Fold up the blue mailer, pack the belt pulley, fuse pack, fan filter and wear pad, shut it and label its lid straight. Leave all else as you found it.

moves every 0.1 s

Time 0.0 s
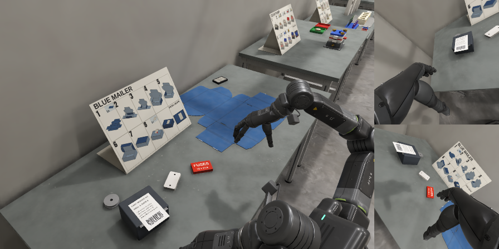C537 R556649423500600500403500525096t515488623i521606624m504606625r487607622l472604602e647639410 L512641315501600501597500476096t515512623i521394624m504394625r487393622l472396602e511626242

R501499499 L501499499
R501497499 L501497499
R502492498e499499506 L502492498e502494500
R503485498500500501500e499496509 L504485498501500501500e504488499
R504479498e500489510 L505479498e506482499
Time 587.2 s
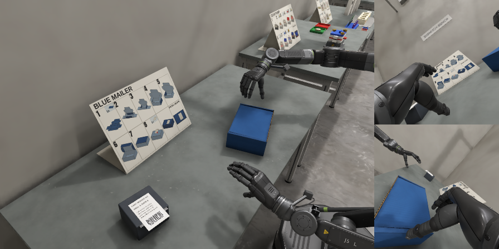C537 R572656516471590467440456433063t553478614i522557626m502555629r487555623l470550610e676624552 L543668395439552560536586464096t515512623i521394624m504394626r488394622l472395602e645655317

R497501503503499497500 L500503494
R500500501
hold
hold
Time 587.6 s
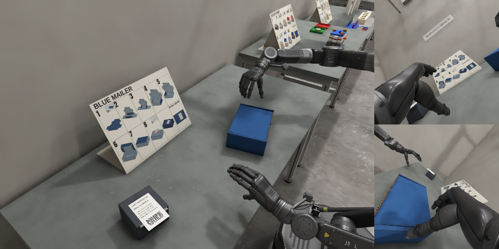C537 R572657516473591468440458432063t553478614i522557626m502555629r487555623l470550610e674622551 L543669394438550560536586465096t515512623i521394624m504394626r488394622l472395602e647656319

hold
hold
hold
R501499500 L500499501
hold
R501499500
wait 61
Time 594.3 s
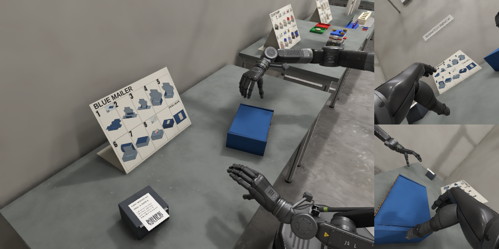C537 R572657516473591468440458432063t554478614i522557626m502555629r487555623l470550610e674622551 L543669395438550560536586465096t515512623i521394624m504394626r488394622l472395602e647656319

B500501500
B501507499
L500499500 B503517497
B506529495
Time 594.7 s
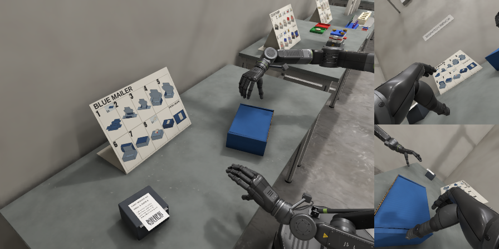C537 R571657515472591468440458432063t554478614i522557626m502555629r487555623l470550610e673622549 L542668394438550560536586465096t515512623i521394624m504394626r488394622l472395602e645657316

B508539493
B509548491
B510555490
B511560490
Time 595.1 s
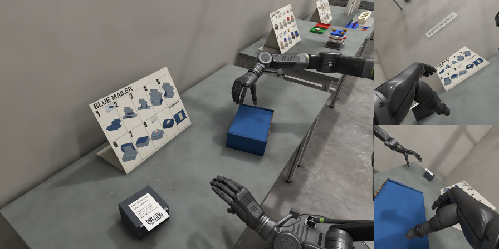C537 R559656500472591469438458434063t554478614i522557626m502555629r487555623l470550610e663622534 L526669379440550562535586464096t515512623i521394624m504394626r488394622l472395602e630656302

B512562489
B512564488
B512564488
B512562489
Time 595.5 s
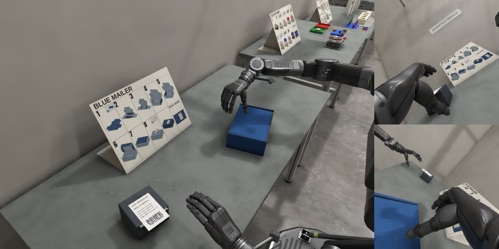C537 R544657483471591470435458436063t554478614i522557626m502555629r487555623l470550610e650622514 L508669364442550564534586463096t515512623i521394624m504394626r488394622l472395602e609656283

B511558490
B510551491
B508543493
B506533494
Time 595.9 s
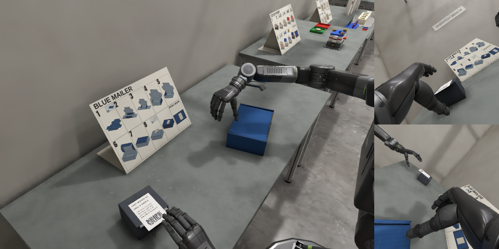C537 R533656471470591471434458437063t554478614i522557626m502555629r487555623l470550610e639622498 L494669353444550566533586462096t515512623i521394624m504394626r488394622l472395602e591656268

B504523496
B502512498
hold
hold
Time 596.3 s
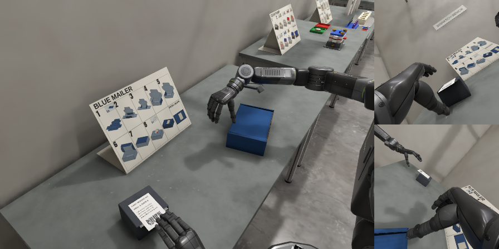C537 R530657467470591471434458438063t554478614i522557626m502555629r487555623l470550610e635623493 L490669349444550566533586462096t515512623i521394624m504394626r488394622l472395602e586657264

hold
hold
hold
hold
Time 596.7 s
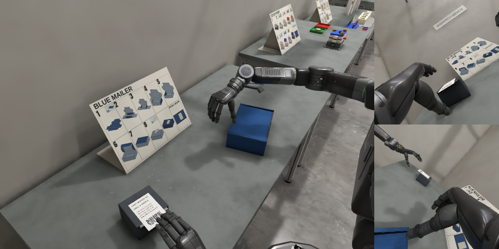C537 R530657467470591471434458438063t554478614i522557626m502555629r487555623l470550610e635622493 L490669349444550566533586462096t515512623i521394624m504394626r488394622l472395602e586656264

hold
hold
hold
hold
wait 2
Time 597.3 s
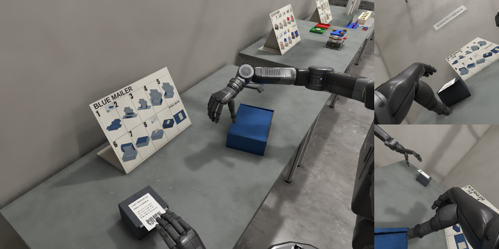C537 R530657467470591471434458438063t554478614i522557626m502555629r487555623l470550610e635622493 L490669349444550566533586462096t515512623i521394624m504394626r488394622l472395602e586656264

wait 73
L500499500t500490501i500508501m500504499r500504500l500503502
L498500502t500484501i500513501m500509499r500509500l500507504
L497501503t500483502i500515501m500511500r500511500l500509505
L496502504t500485500i500512500m500513500r500511500l501509504
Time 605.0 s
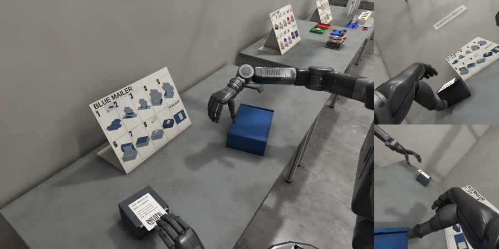C537 R530657467470591471434458438063t554478614i522557626m502555629r487555623l470550610e635622493 L489669350444550566533586462075t515496624i521409625m504403625r488403622l472403606e585657265

L496501504t500487500i500512500m500513500r500511500l501510504
L496501504t500489500i500512500m500512500r500511500l500509502
L496501504t500489500i500512500m500512500r500511500l500510501
L496501504t500491500i500511500m500512500r500512500l500512500
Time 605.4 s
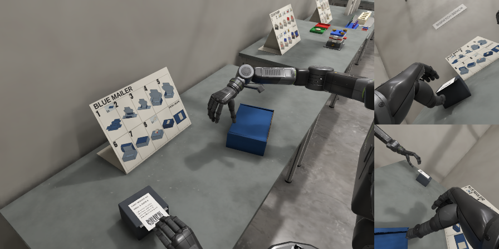C537 R530657467470591471434458438063t554478614i522557626m502555629r487555623l470550610e635622493 L487670352444550566533586462046t515482624i521423625m504419625r488417622l473416609e584658266

L497501504t500498500i500505500m500512500r500512500l500512500
L497502504t500499500i500504500m500505500r500505500l500506500
L496501504t500498500m500504500r500506500l500505500
L496501504
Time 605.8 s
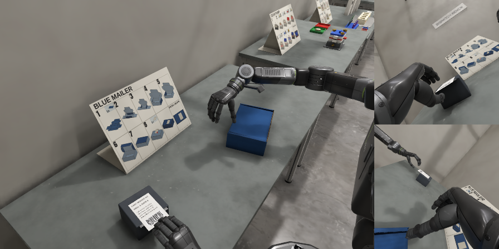C537 R530657467470591471434458438063t554478614i522557626m502555629r487555623l470550610e635622493 L485671353444550566533586462036t515479624i521429625m504428625r488426622l473425609e582659267

L497501504i500502500
L497501505t500501500i500501500
L497501504t500499500i500499500
L496501504500501500500i500499500
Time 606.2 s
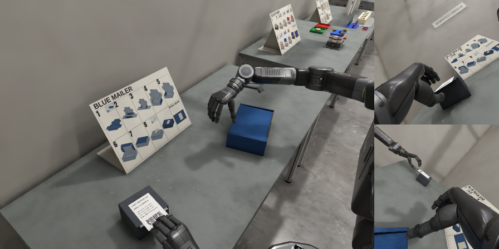C537 R530657467470591471434458438063t554478614i522557626m502555629r487555623l470550610e635622493 L484672355444550566533586462034t515478624i521429625m504429625r488429622l473427609e580660269

L496501504t500499500
L497501504
L497502504
L497501504
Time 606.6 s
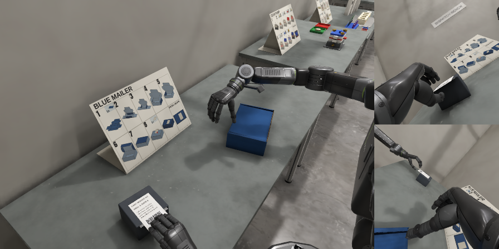C537 R530657467470591471434458438063t554478614i522557626m502555629r487555623l470550610e635622493 L482673357445550566533586462034t515477624i521429625m504429625r488429622l473427609e578660270

L497501505
L498501505
L497501505
L497501504
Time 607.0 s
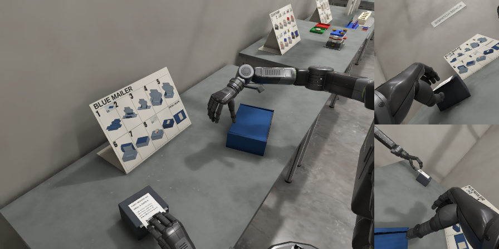C537 R530657467470591471434458438063t554478614i522557626m502555629r487555623l470550610e635622493 L481674359445550566533586462034t515477624i521429625m504429625r488429622l473427609e576661272

L497501504
L497500505
L497499505
L497499505
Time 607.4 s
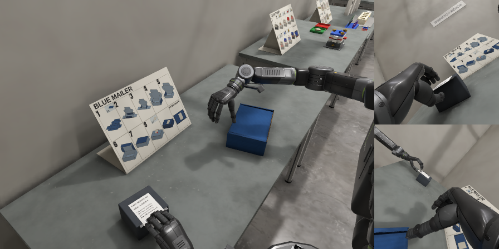C537 R530657467470591471434458438063t554478614i522557626m502555629r487555623l470550610e635622493 L480674360445550567533586462034t515477624i521429625m504429625r488429622l473427609e575662273

L497499504
L497499504
L496499504
L496499505
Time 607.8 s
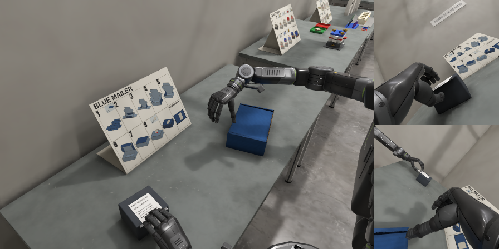C537 R530657467470591471434458438063t554478614i522557626m502555629r487555623l470550610e635622493 L478675362445550567533586462034t515477624i521429625m504429625r488429622l473427609e573662275

L497499505
L498499504
L498499502
L499499501
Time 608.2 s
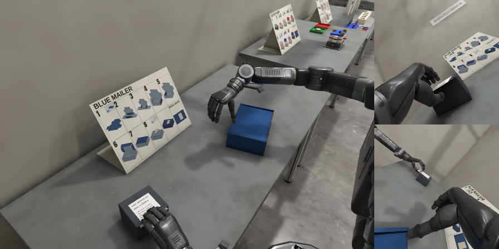C537 R530657467470591471434458438063t554478614i522557626m502555629r487555623l470550610e635622493 L476675363445550566533586461034t515477624i521429625m504429625r488429622l473427609e571662276

hold
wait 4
L502499499
hold
hold
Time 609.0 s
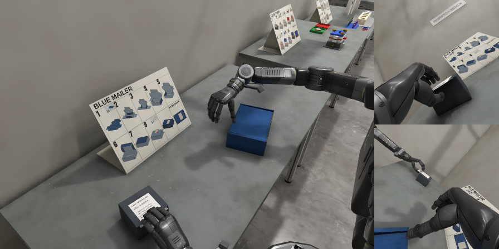C537 R530657467470591471434458438063t554478614i522557626m502555629r487555623l470550610e635622493 L477675363445551566533586461034t515477624i521429625m504429625r488429622l473427609e571662276

hold
L500498501t500498500i500503500m500503500r500504500l500503500
Lt500495500i500505500m500505500r500506500l500505500
L500499502i500505500l500505500
L500499501t500496500i500506500m500505500r500506500l500505500
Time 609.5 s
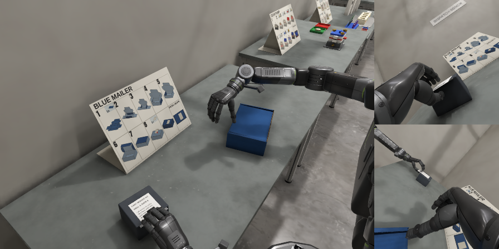C537 R530657467470591471434458438063t554478614i522557626m502555629r487555623l470550610e635622493 L476675364445550566533586461026t515474624i521433626m504433625r488434622l473431609e571663276

Lt500496500i500505500m500505500r500506500l500505500
Lt499496500i500506500m500505500r500506500l500505500
Lt499496500i500506500m500505500r500506500l500505500
Lt500496500i500506500m500505500r500506500l500505500
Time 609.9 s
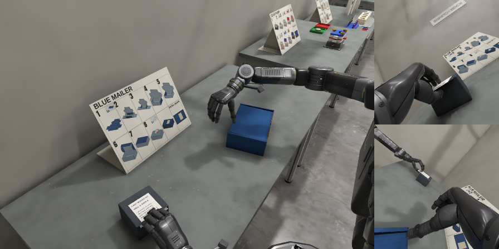C537 R530657467470591471434458438063t554478614i522557626m502555629r487555623l470550610e635622493 L476675364445550566533586461015t515469624i521440626m504439625r488441622l473437609e571663277

Lt500496500i500506500m500505500r500506500l500505500
Lt500496500i500506500m500505500r500506499l500505500
Lt500496500i500506500m500505500l500505500
Lt500495500i500502499m500505500l500505500
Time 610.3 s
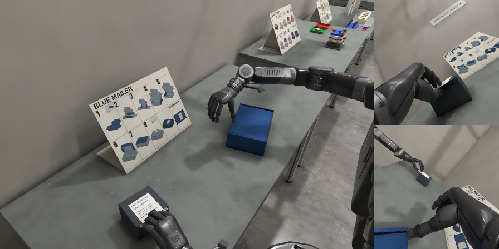C537 R530657467470591471434458438063t554478614i522557626m502555629r487555623l470550610e635622493 L476674364445550567532586462005t515465624i521445626m504445625r488448622l473443609e571663276

Lt500495500m500505500l500504500
Lt500494500m500501500r500501500
Lt500497499i499505499m500502499r500505500l500505500
L500500501t501493497i499508498m500504497r500501500l500505500
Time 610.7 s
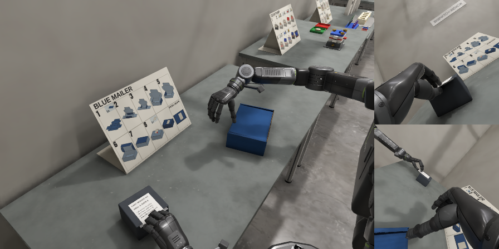C537 R530657467470591471434458438063t554478614i522557626m502555629r487555623l470550610e635622493 L476674364445550567532586462002t515462625i521445626m504445627r487448622l473447609e571662276

L500498501t502490496i499510498m500506497r500503499
L500497501t502489496r501503499
L500496501r501502499
L500494501m501502499r501502499
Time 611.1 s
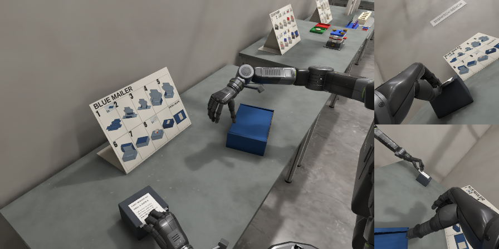C537 R530657467470591471434458438063t554478614i522557626m502555629r487555623l470550610e635622493 L476673364445550567532586462000t515462624i521449626m504448625r488450622l473451609e571662276

L500493501i500505497r500502499
L501493501r500501499
L501493500t501489497i500506498m500502500
L501492500
